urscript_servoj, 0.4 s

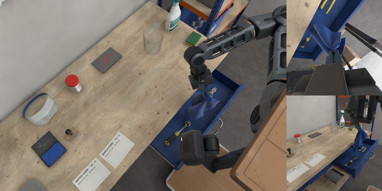R joints 71 96 -104 135 112 -91 101, 538 -73 309, -53 0 -85, -55 -76 34, 7. Torso joints 426. Camera 504 422 1179, 26 -31 -91, -75 -66 1
servoj([1.2398, 1.6703, -1.8184, 2.3644, 1.9630, -1.5866, 1.7709])
rq_move(235)
set_torso([0.426])

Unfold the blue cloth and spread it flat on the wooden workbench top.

servoj([1.2397, 1.6706, -1.8185, 2.3643, 1.9635, -1.5866, 1.7726])
rq_move(240)
